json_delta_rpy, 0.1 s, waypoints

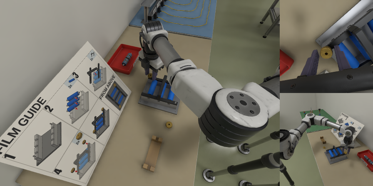R 710 -7 68, 0 0 -100, -88 48 0, 37. Base. Camera 590 429 576, 22 -52 -82, -94 -33 -4

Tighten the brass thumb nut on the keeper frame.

{"arm": {"position": {"x": -0.1, "y": -0.1, "z": -0.9}, "rotation": {"roll": 0.0, "pitch": 0.0, "yaw": 43.3}}, "base": {"forward": 0.2, "left": -0.5, "turn_left": 0.0}}
